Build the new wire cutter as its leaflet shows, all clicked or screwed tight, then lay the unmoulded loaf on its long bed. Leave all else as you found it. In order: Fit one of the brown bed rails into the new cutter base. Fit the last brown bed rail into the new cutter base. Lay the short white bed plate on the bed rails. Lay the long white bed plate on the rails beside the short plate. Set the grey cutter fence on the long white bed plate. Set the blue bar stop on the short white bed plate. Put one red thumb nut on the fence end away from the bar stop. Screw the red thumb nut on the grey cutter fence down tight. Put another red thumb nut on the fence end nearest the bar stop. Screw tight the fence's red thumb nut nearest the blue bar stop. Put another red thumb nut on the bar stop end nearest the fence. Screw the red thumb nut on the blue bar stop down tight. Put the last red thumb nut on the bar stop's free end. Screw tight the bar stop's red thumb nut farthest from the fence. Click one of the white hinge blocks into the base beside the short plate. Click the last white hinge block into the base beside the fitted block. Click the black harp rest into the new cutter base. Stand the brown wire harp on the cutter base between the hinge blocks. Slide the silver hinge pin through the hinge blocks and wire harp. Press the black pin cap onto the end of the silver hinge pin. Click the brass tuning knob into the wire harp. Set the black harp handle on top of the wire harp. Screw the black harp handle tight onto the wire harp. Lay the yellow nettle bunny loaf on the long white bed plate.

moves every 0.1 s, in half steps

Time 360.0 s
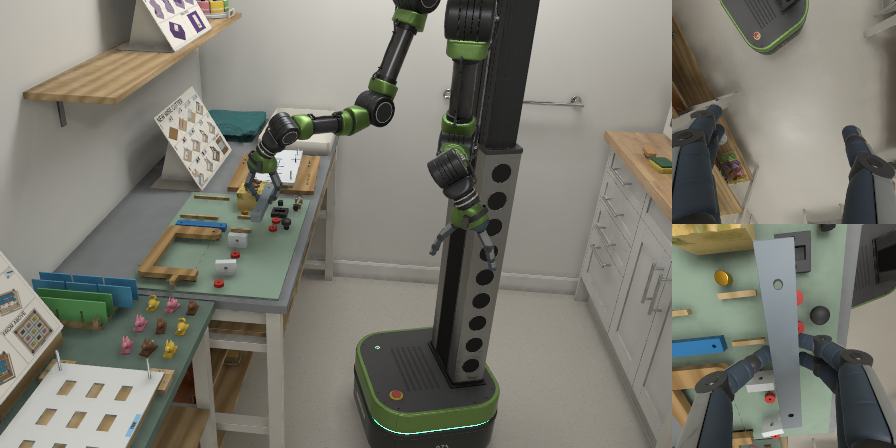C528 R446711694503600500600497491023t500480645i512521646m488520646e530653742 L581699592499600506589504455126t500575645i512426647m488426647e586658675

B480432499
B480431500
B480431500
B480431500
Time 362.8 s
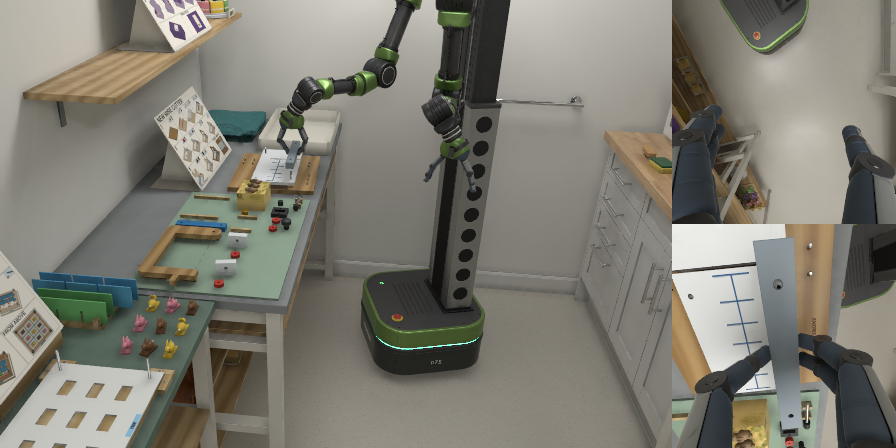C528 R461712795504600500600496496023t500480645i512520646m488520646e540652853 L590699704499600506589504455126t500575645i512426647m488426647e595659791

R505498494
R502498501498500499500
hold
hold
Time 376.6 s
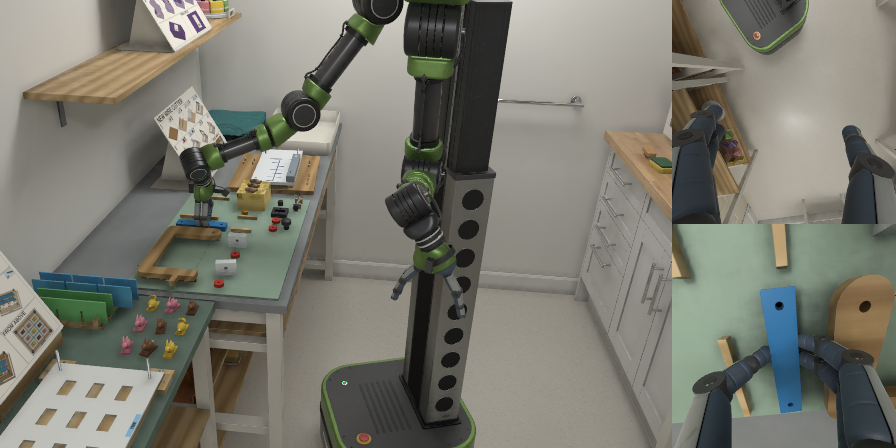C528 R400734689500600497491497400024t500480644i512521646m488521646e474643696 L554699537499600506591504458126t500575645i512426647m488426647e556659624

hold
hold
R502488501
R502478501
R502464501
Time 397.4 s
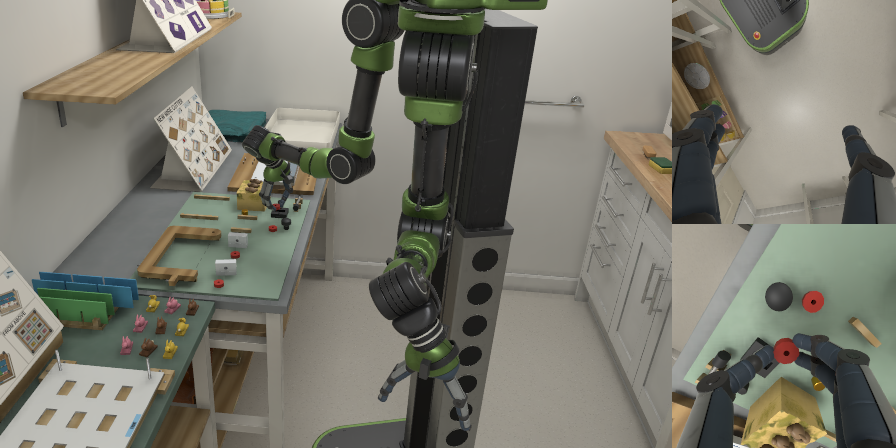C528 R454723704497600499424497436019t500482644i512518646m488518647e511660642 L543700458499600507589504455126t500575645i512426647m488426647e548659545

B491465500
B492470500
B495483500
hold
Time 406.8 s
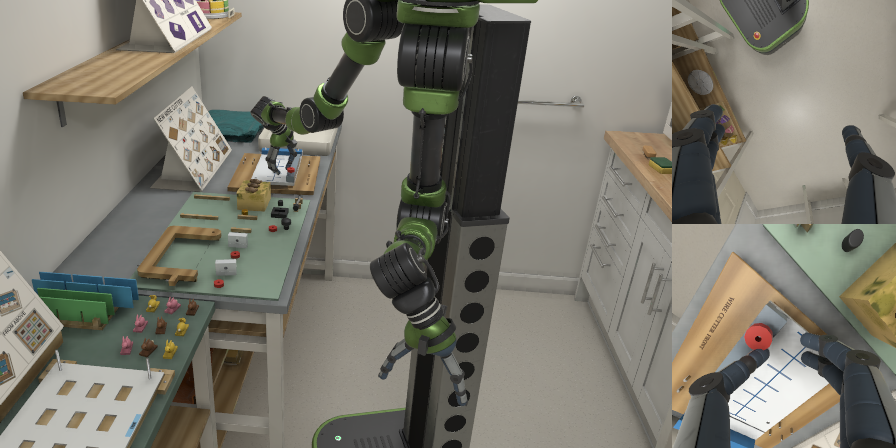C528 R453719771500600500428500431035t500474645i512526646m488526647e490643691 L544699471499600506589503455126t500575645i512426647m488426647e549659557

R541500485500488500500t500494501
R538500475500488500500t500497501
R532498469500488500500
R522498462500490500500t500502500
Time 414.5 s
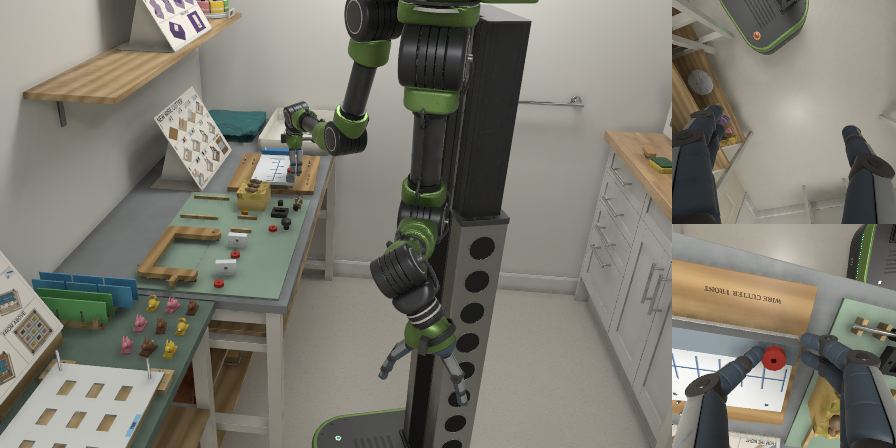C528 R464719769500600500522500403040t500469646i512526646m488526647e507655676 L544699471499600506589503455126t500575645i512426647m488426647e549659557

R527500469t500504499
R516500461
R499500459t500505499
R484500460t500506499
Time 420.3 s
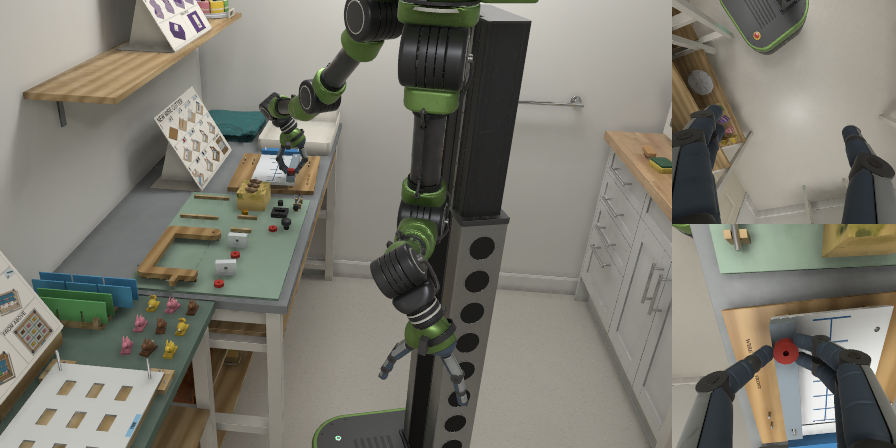C528 R461720771497600500400497504022t500480645i512519646m488519646e487633703 L544699471499600506589504455126t500575645i512426647m488426647e549659557

Rt500493500i500507500m500508500
Rm500507500
Rm500504500
Rm500501500
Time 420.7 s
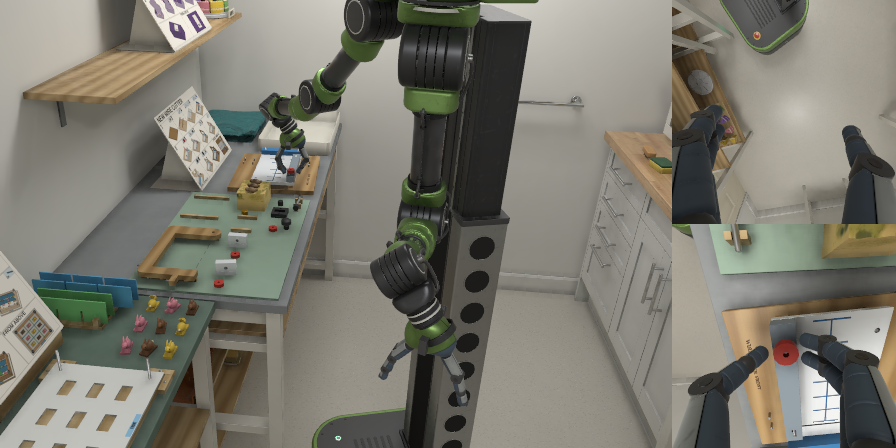C528 R461720771497600500400497504035t500474645i512525646m488527647e487633703 L544699471499600506589504455126t500575645i512426647m488426647e549659557

R502496501500490500500m500499500
R502494501502456501500
R502492501502416501500
R503492499502390501500
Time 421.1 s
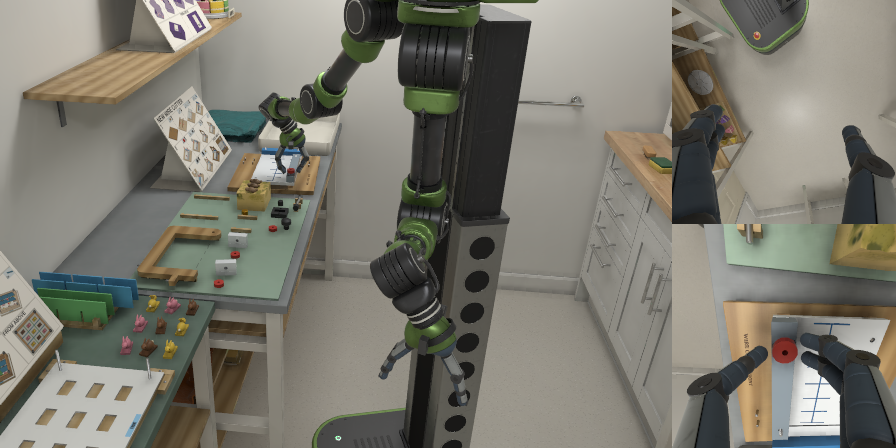C528 R460720772496600499401496483036t500473645i512526646m488526647e489637699 L544699471499600506589503455126t500575645i512426647m488426647e549659557

R503494499502378501500
R503496499502376501500
R502498501502374501500
R502498501503374499500
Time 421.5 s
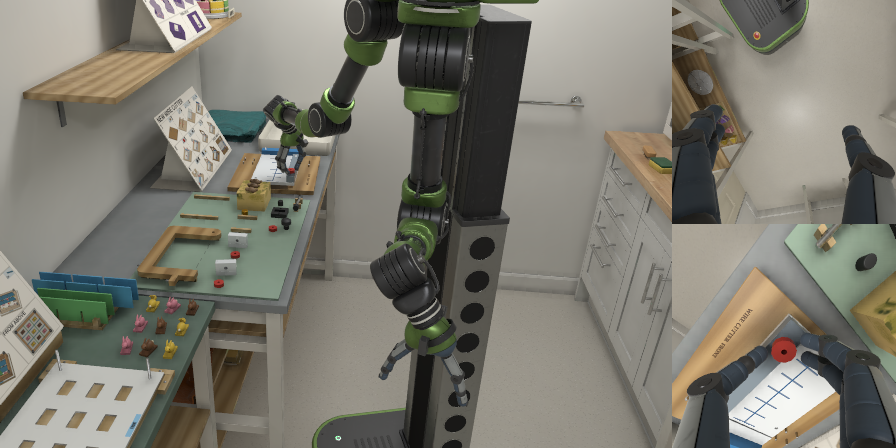C528 R460719772497600496437495423036t500473645i512526646m488526647e496647688 L544699471499600506589504455126t500575645i512426647m488426647e549659557

R502498501503374499500
R500502500502374501500
R500502500504384502500t500504500i500496500m500495500
R502502501504420502500
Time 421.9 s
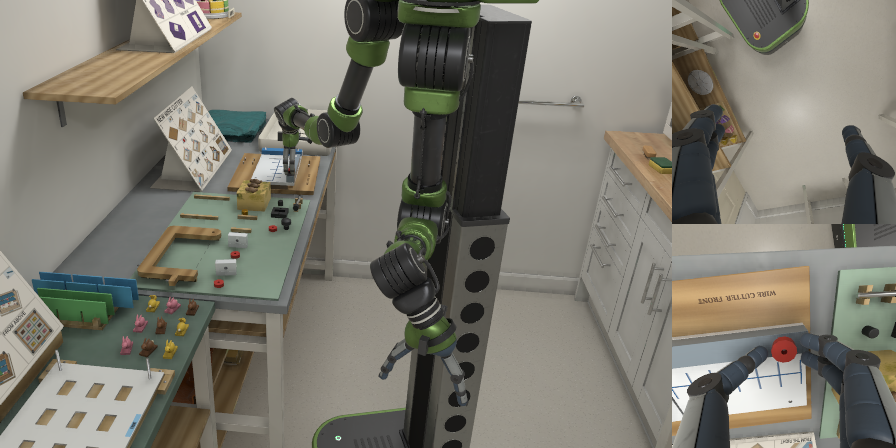C528 R460720772500600495503495400034t500474645i512525646m488525647e502651682 L544699471499600506589504455126t500575645i512426647m488426647e549659557

R502500501504458502500i500496500m500495500
Rt500504500i500496500m500495500
Ri500496500m500495500
Rt500504500i500496500m500495500
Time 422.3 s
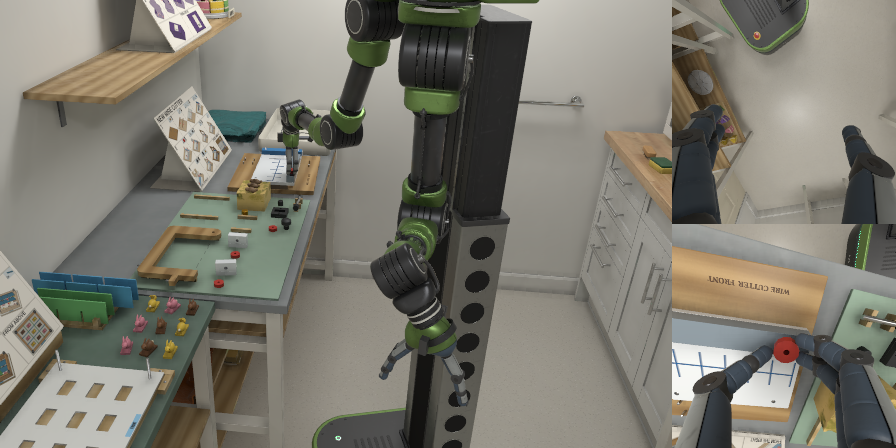C528 R460720772500600496522497402024t500479645i512520646m488519647e504652681 L544699471499600506589504455126t500575645i512426647m488426647e549659557

Rt500504501i500496501m500499500
R503500499500500500500i500501500
R503500499t500503499i500497499m500495499
Rt500509496i500492497m500489497
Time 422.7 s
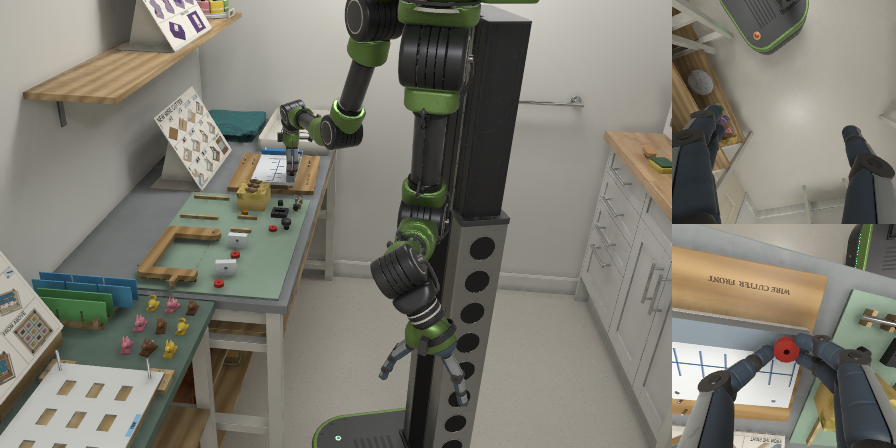C528 R460720772500600497522497402021t500481645i512519647m488519647e504652681 L544699471499600506589504455126t500575645i512426647m488426647e549659557

Rt500515493i500486495m500485494
hold
R503498499500508500500t500515494i500487496m500485495
R504498497500536500500
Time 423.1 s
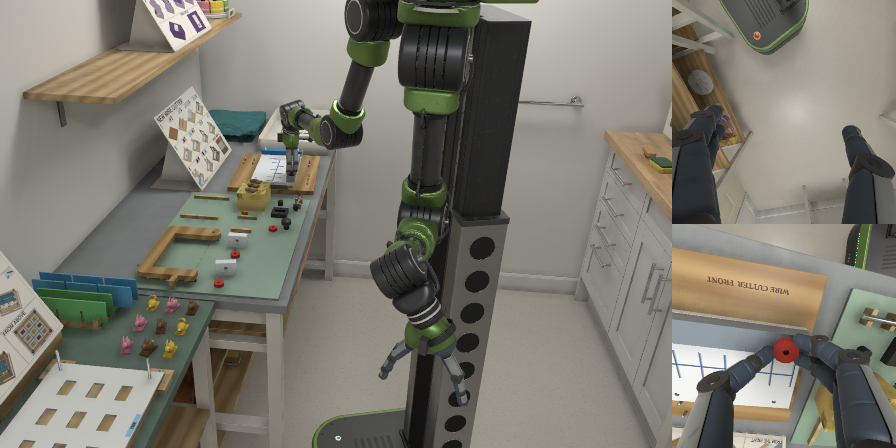C528 R460720772500600496519497402018t500482644i512518646m488517647e504652681 L544699471499600506589504455126t500575645i512426647m488426647e549659557

R504498497498568499500
R504500497498592499500
R505500498500602500500
R505500498501606498500
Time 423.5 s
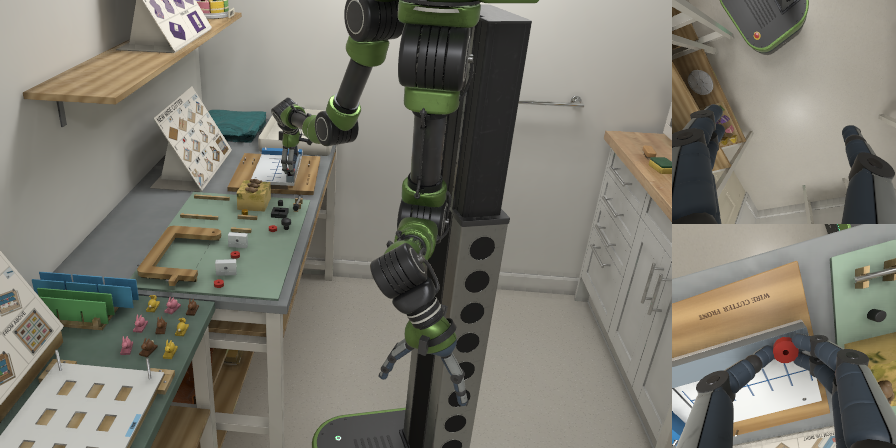C528 R460720772498600496469495405018t500482645i512517646m488517647e500650684 L544699471499600506589504455126t500575645i512426647m488426647e549659557

R506500497501606498500
R505498496499606497500
R505498496499606497500
R505498496498606499500
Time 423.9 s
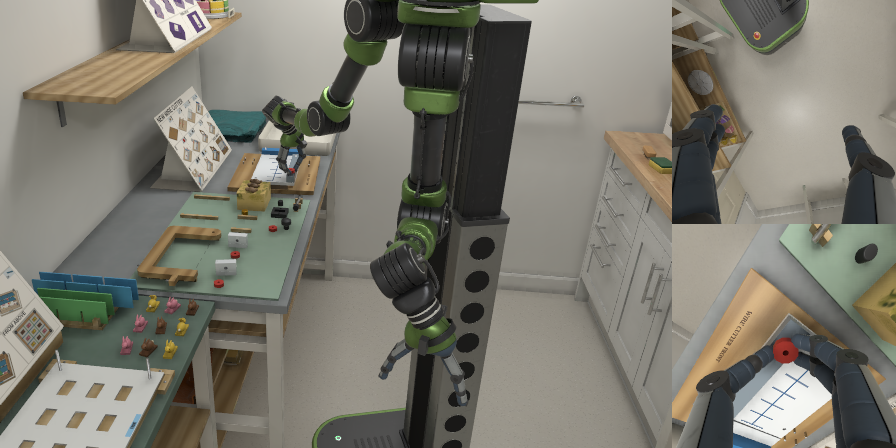C528 R460720772497600498420496440018t500482645i512517646m488517647e494645691 L544699471499600506589504455126t500575645i512426647m488426647e549659557

R505498496500604500500
R503498495500604500500t500513495i500491496m500488495
R503498495499598497500t500511496i500492497m500489496
R503498495499568497500i500493497
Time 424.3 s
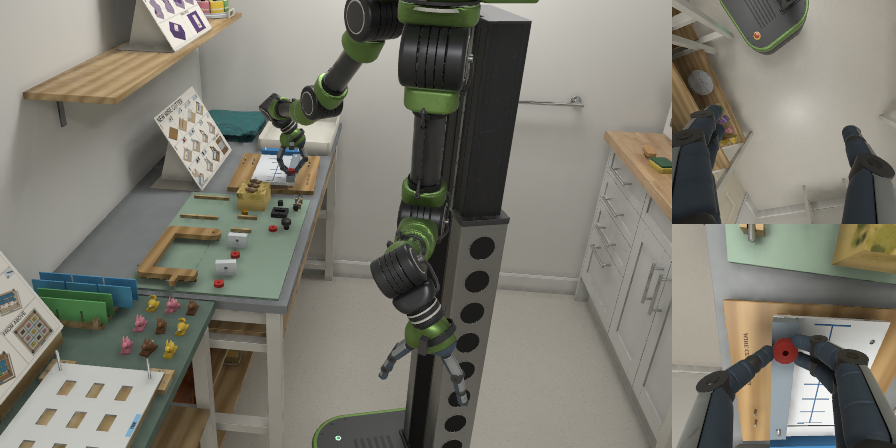C528 R460720772496600500400496495018t500482645i512517646m488517647e489636700 L544699471499600506589504455126t500575645i512426647m488426647e549659557

R504498497498536499500t500513495i500492497m500488496
Rt500511497i500493498m500489497
Rt500512496i500492498m500488496
Rt500514495i500490497m500486495
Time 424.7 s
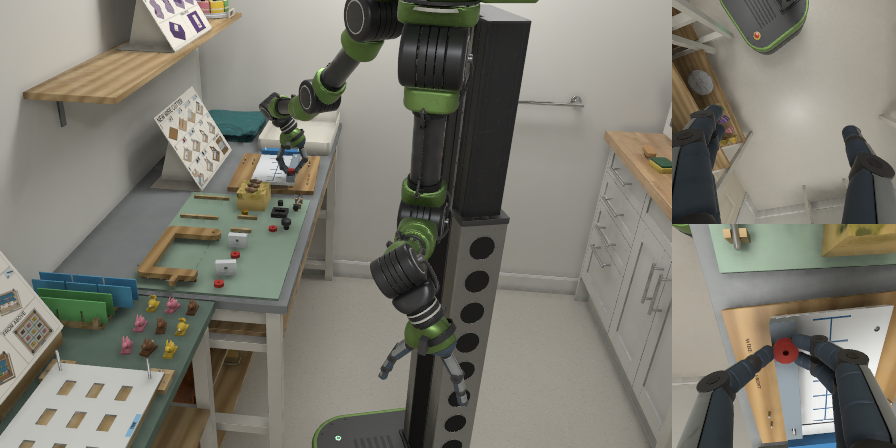C528 R461720772496600500400496504018t500482645i512517646m488517647e487633703 L544699471499600506589504455126t500575645i512426647m488426647e549659557

R502498496t500515494i500489496
Rt500507498i500495499m500493498
Rt500499500i500501500m500501500
Rt500498500i500502500m500502500
Rt500497500i500503500m500503500
Rt500496500i500504500m500503500
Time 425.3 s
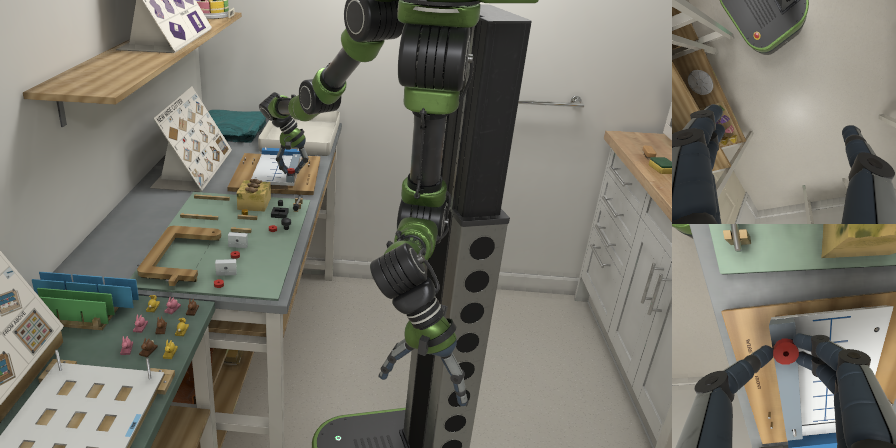C528 R461720771496600500400496504023t500480645i512519646m488520647e487633703 L544699471499600506589504455126t500575645i512426647m488426647e549659557

Rt500494500i500506500m500507500
Ri500506500
Rm500504499
Rt500498500
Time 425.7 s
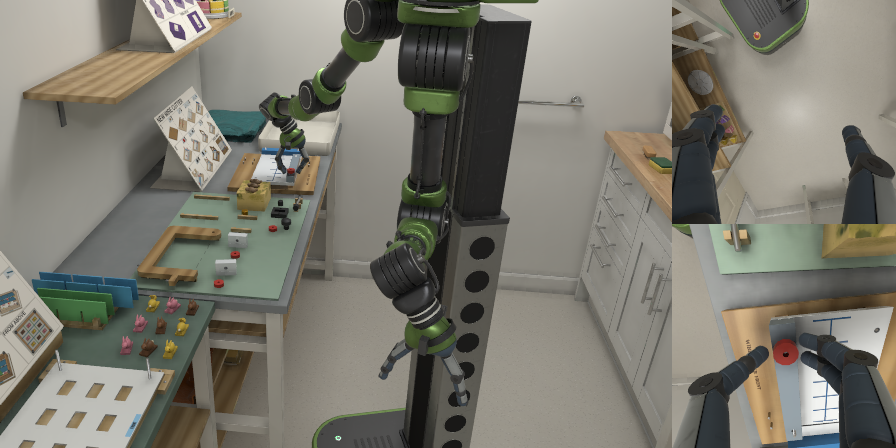C528 R461720771496600500400496504034t500474645i512525647m488526647e487633703 L544699471499600506589504455126t500575645i512426647m488426647e549659557

hold
R503496499500474500500
R502492501502436501500
R502492501502400501500
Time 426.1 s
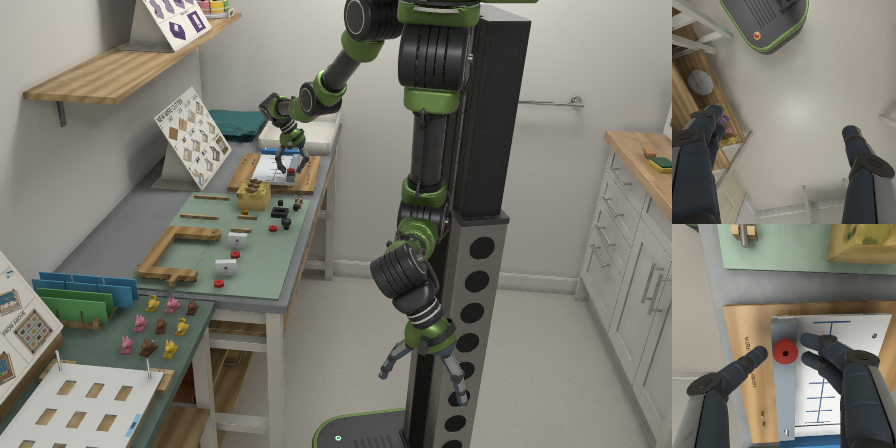C528 R460720772496600499401496491036t500473645i512526647m488526646e488636701 L544699471499600506589503455126t500575645i512426647m488426647e549659557

R503494499502382501500
R503496499502376501500
R503496499503374499500
R502496501503374499500
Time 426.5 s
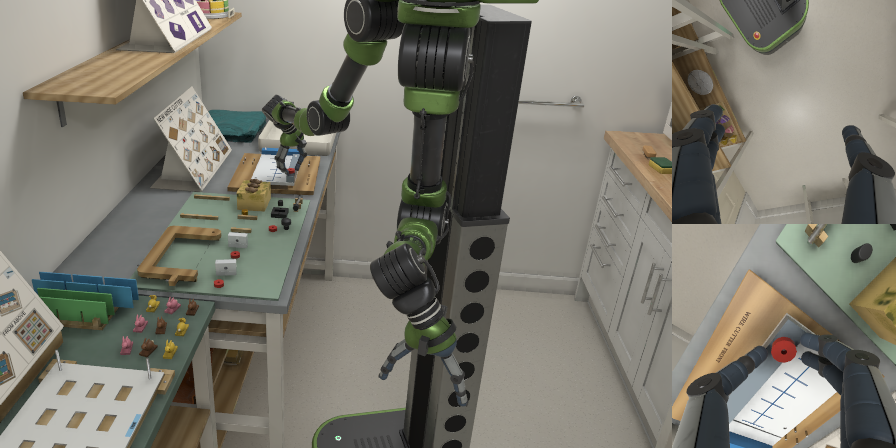C528 R460719772496600497430495429036t500473645i512526647m488526646e495646690 L544699471499600506589504455126t500575645i512426647m488426647e549659557

R502498501503374499500
R502500501502374501500
R500504500502376501500i500499500
R502502501504400502500t500504500i500495500m500496500
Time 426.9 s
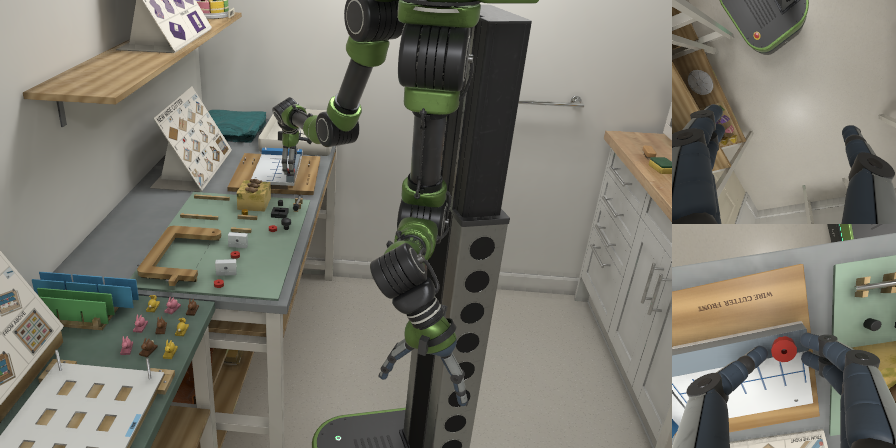C528 R460720772500600495496495400036t500473645i512526647m488526646e502651683 L544699471499600506589504455126t500575645i512426647m488426647e549659557

R502500501504440502500
Ri500495500m500496500
R503500499502492501500t500504500i500495500m500496500
Ri500495500m500496500
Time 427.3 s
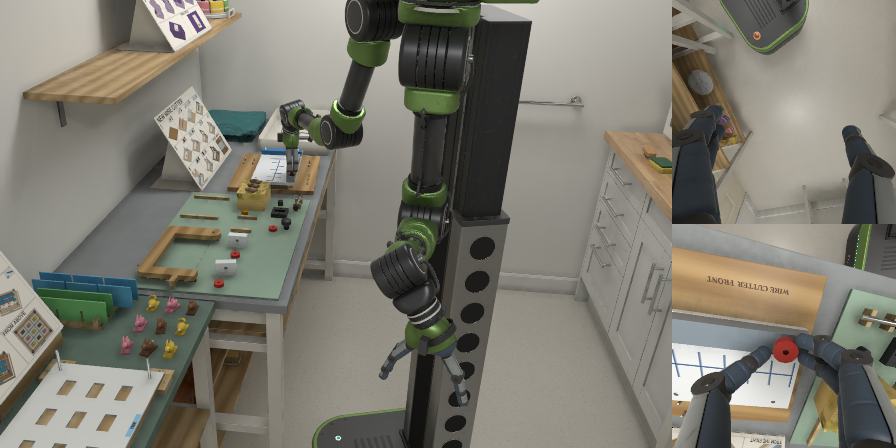C528 R460720772500600496522497402027t500477645i512520647m488522646e504652681 L544699471499600506589504455126t500575645i512426647m488426647e549659557

Rt500504500i500495500m500496500
Rt500503501i500501500m500496501
Rt500503501i500501500m500496501
Rt500499500m500495500
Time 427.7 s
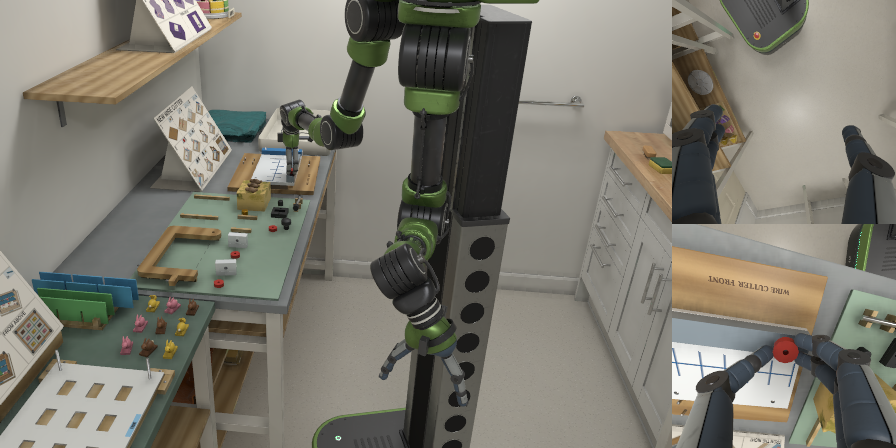C528 R460720772500600497522497402022t500480646i512520647m488518647e504652681 L544699471499600506589504455126t500575645i512426647m488426647e549659557

Rt500501499i500497499m500498499
Rt500508497i500492498m500494497
Rt500515495i500488496m500490496
Rt500517493i500486495m500487495
hold
R503498499498522499500m500487495
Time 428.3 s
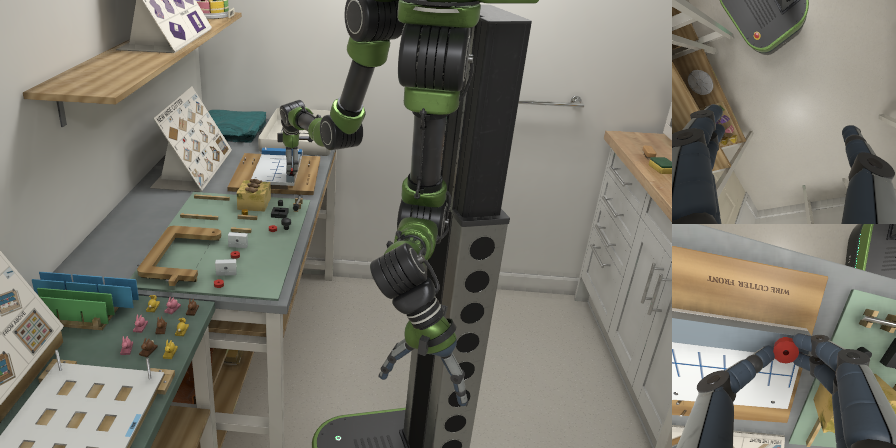C528 R460720772500600497522497402018t500483644i512518646m488516646e504652681 L544699471499600506589504455126t500575645i512426647m488426647e549659557

R504498497498554499500t500515494
R504498497500582500500
R505498498500598500500
R505498498500584500500
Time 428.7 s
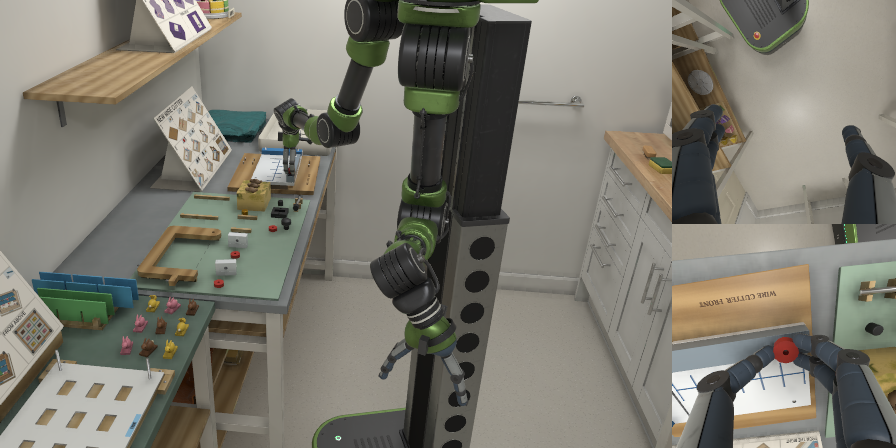C528 R460720772498600496484496401018t500483644i512518646m488516646e501651683 L544699471499600506589504455126t500575645i512426647m488426647e549659557

R504498497501552498500
R504498497
hold
R504498497500502500500
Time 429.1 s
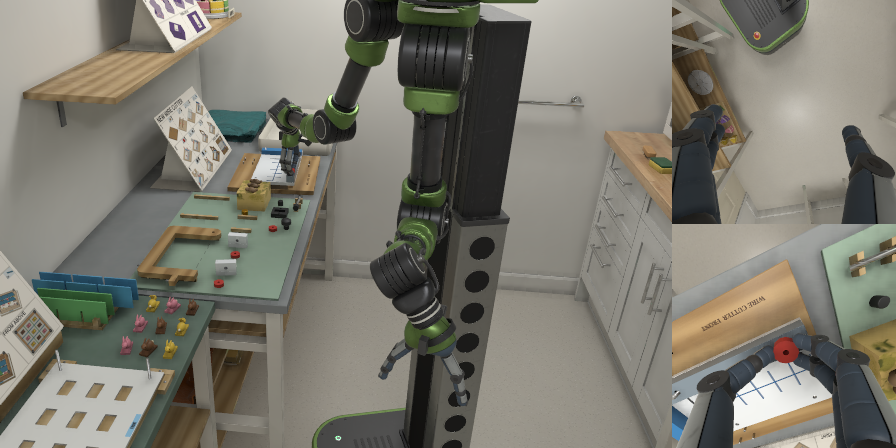C528 R460720772498600497462496407018t500483644i512518646m488516646e499649685 L544699471499600506589503455126t500575645i512426647m488426647e549659557

hold
R504498497500508500500
R504498497500538500500
R505498496500570500500
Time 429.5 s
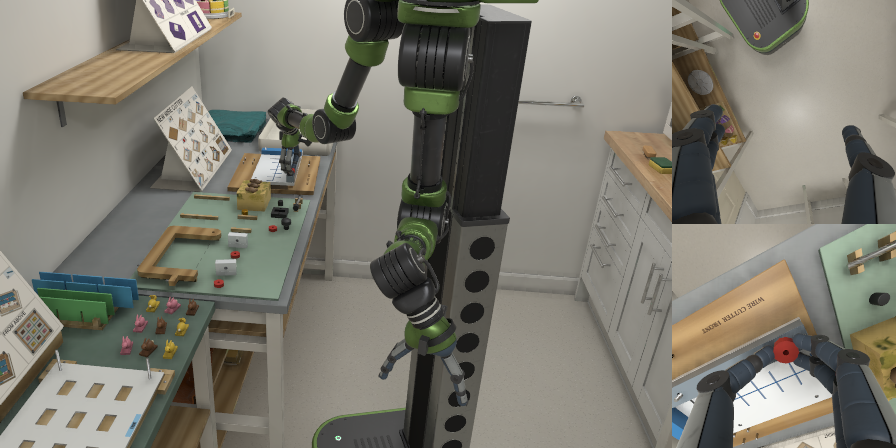C528 R460720772498600497457496410018t500482644i512518646m488516646e498649686 L544699471499600506589504455126t500575645i512426647m488426647e549659557

R505498496500594500500
R505498496500594500500
R505498496500568500500
hold
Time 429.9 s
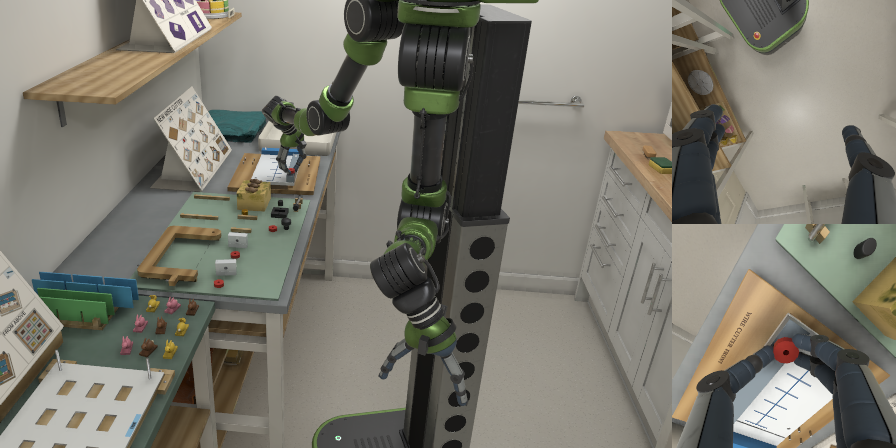C528 R460720772496600498420496441018t500482644i512517646m488517646e493644691 L544699471499600506589504455126t500575645i512426647m488426647e549659557

R502498496498514499500
hold
hold
R502498496500508500500
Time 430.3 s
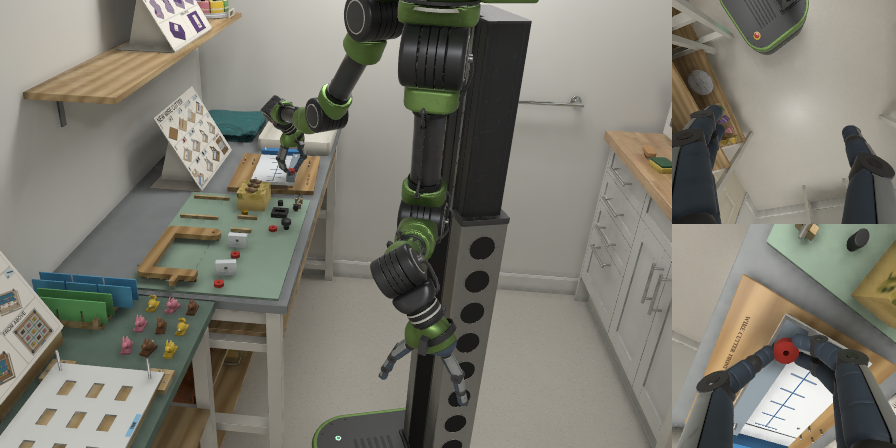C528 R460720772497600498416496446018t500482644i512517646m488518646e493643693 L544699471499600506589504455126t500575645i512426647m488426647e549659557

R502498496500536500500
R502498496500568500500
R502498496500590500500
R502498496500596500500i500491496m500484494
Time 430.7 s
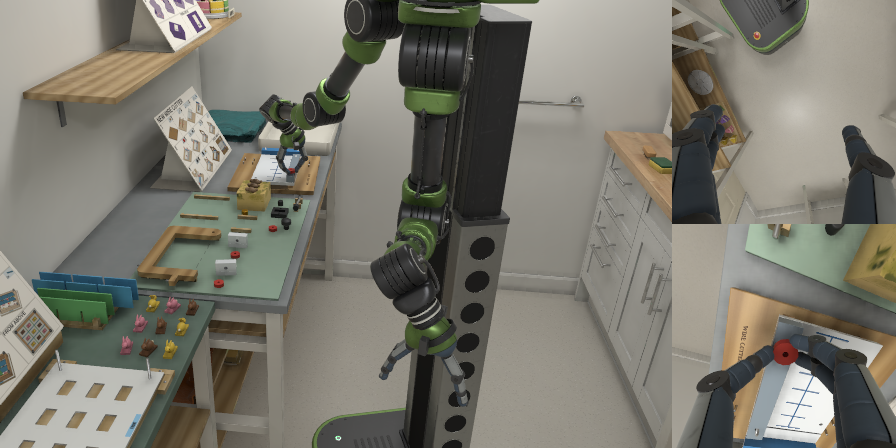C528 R460720771496600499404496473017t500482644i512515646m488518646e490639697 L544699471499600506589504455126t500575645i512426647m488426647e549659557

R503496499498572499500
R503496499i500493497
hold
hold
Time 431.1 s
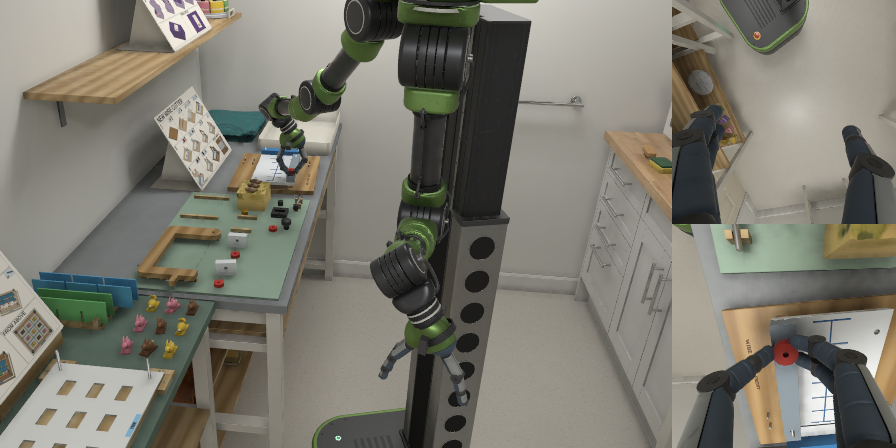C528 R460720771497600500400497503016t500483644i512514645m488518646e487633703 L544699471499600506589503455126t500575645i512426647m488426647e549659557

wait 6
Rt500508498i500496499m500492498
Rt500499500i500499500m500499500
Rt500499500i500502500m500501500
Rt500497500i500503500m500502500
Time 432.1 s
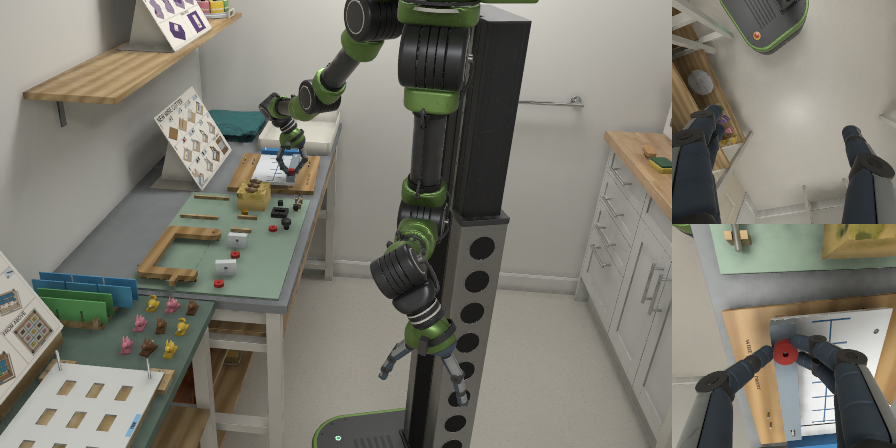C528 R460720771497600500400497504020t500481645i512516646m488520647e487633703 L544699471499600506589504455126t500575645i512426647m488426647e549659557

Rt500497500i500504500m500503500
Rt500494500i500508500m500506500
Ri500509500
Rt500496501
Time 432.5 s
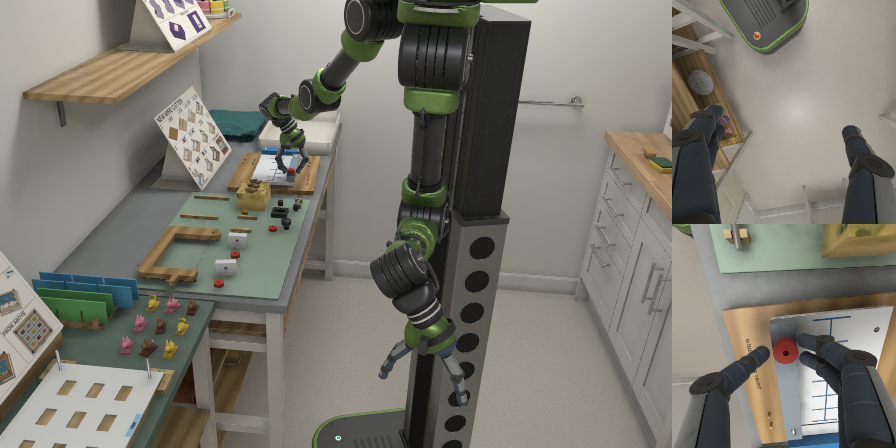C528 R461720772497600500400497504032t500475645i512524646m488525647e487633704 L544699471499600506589504455126t500575645i512426647m488426647e549659557

Ri500503501
hold
R503494499502478501500t500499500
R502492501502440501500
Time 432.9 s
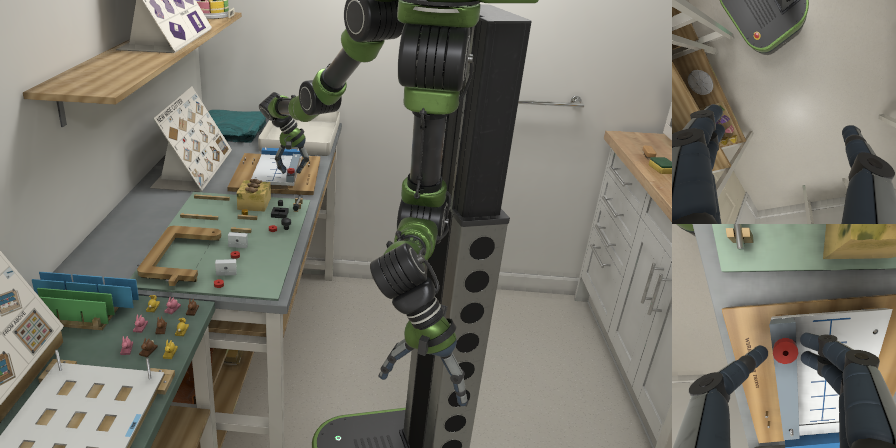C528 R460720772496600500400496498036t500473646i512526647m488526647e487634703 L544699471499600506589504455126t500575645i512426647m488426647e549659557

R502492501502404501500
R503494499500384500500
R503494499502376501500
R503496499502374501500
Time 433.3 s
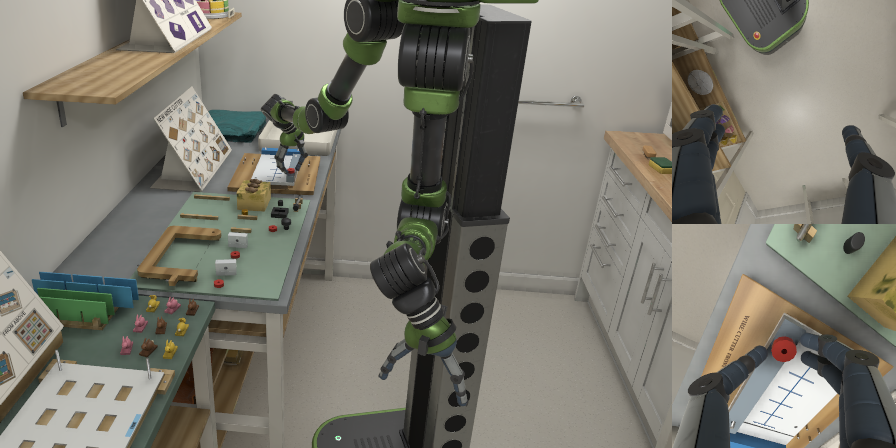C528 R460719772496600497422495437036t500473646i512526647m488526647e493643693 L544699471499600506589504455126t500575645i512426647m488426647e549659557

R502498501503374499500
R502498501503374499500
R502500501502374501500
R500502500504374502500
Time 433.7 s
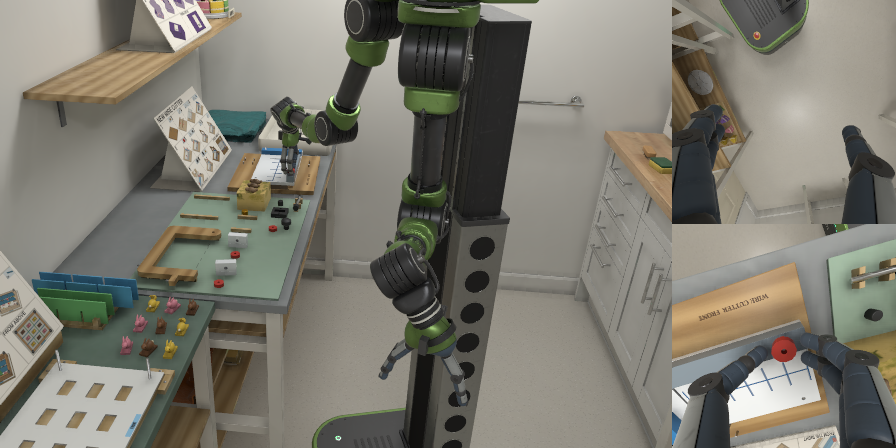C528 R460719772499600495485495401036t500473646i512526647m488526647e500650684 L544699471499600506589503455126t500575645i512426647m488426647e549659557

R502502501504396502500t500505500i500495500m500494500
R502500501504436502500
Rt500505500i500495500m500494500
Rt500505500i500495500m500494500
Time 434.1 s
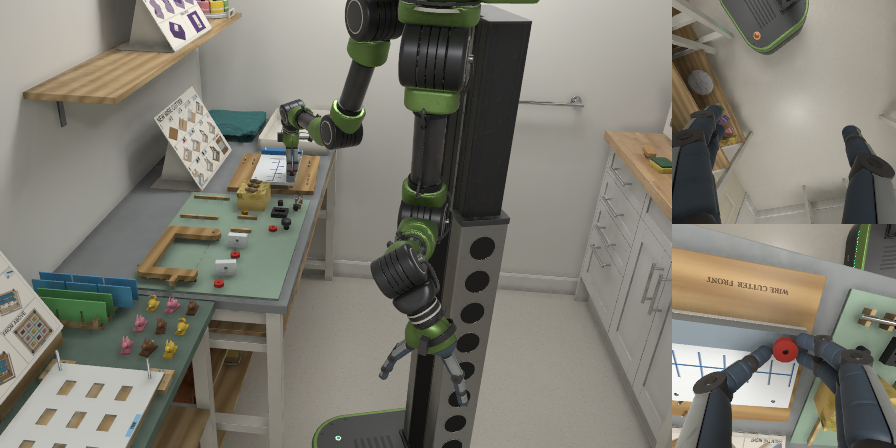C528 R460720772500600496521496402025t500478646i512521647m488520647e504652681 L544699471499600506589504455126t500575645i512426647m488426647e549659557

Rt500505500i500495500m500494500
Rt500505500i500495500m500494500
Rt500501500i500499500m500498499
Rt500507497i500495498m500493497
R503500499t500513494i500490496m500488495
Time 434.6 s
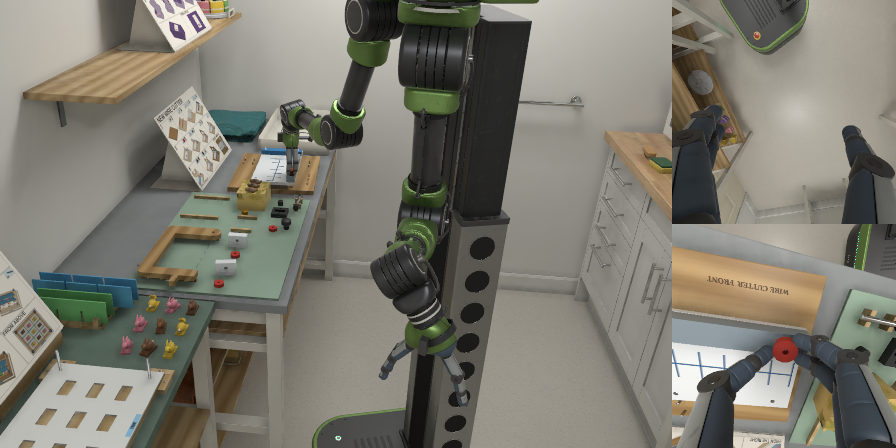C528 R460720772500600496522496402020t500481645i512518647m488517647e504652681 L544699471499600506589504455126t500575645i512426647m488426647e549659557

Rt500518492i500487494m500485494
R503498499500518500500i500487495
R504498497500550500500t500516494
R504498497500580500500
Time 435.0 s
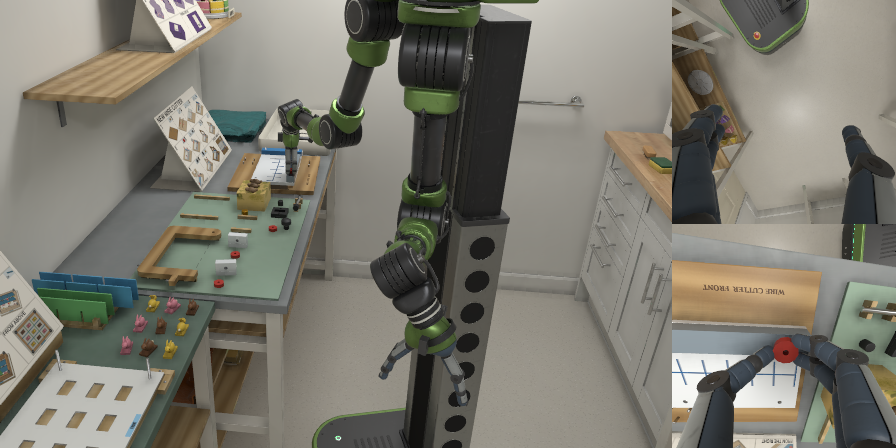C528 R460720772499600496506496400017t500482645i512516646m488516646e503652682 L544699471499600506589504455126t500575645i512426647m488426647e549659557

R505498498501596498500t500510497i500492498m500490497
R504496497501586498500t500512495i500492497m500489496
R501496498501556498500t500514494i500492497m500487495
Rt500516493i500491496m500484494
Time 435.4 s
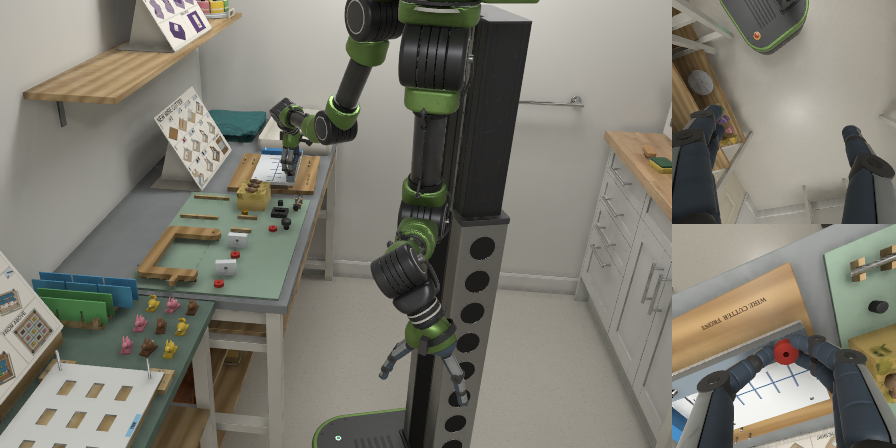C528 R461720772498600497464496407017t500483644i512515646m488518647e499650684 L544699471499600506589504455126t500575645i512426647m488426647e549659557

Ri500491497
Rt500515494
hold
R498496499500506500500
R499498497500534500500
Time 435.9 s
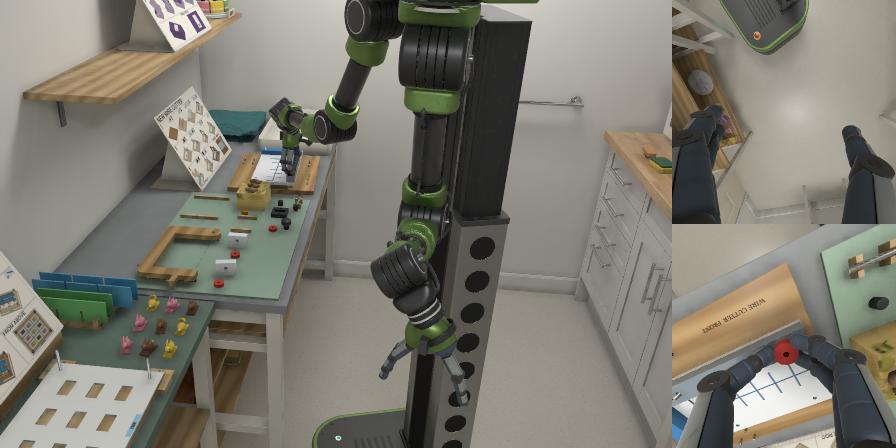C528 R461720772498600497462496408016t500483644i512515646m488517647e499649685 L544699471499600506589504455126t500575645i512426647m488426647e549659557

R501498498500568500500
R501498498500592500500
R501496498500598500500
R501496498500572500500
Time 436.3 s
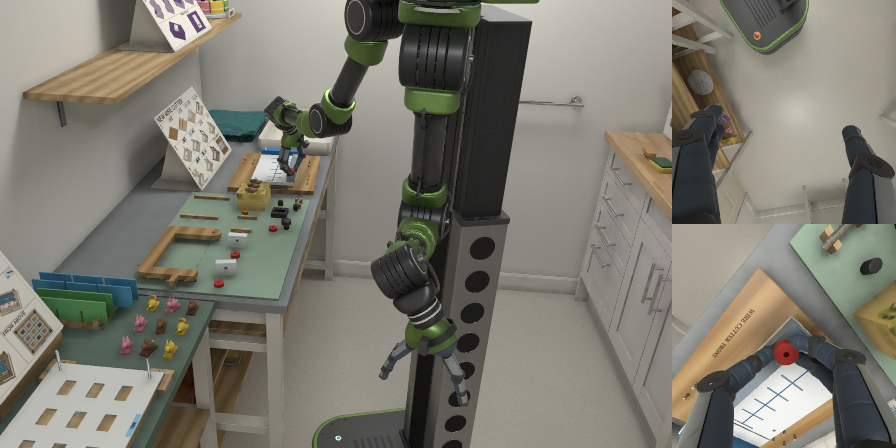C528 R461720772497600497427496432017t500482644i512514646m488518647e495645690 L544699471499600506589504455126t500575645i512426647m488426647e549659557

R498496499500542500500
Ri500495498m500482493
R497496505
hold
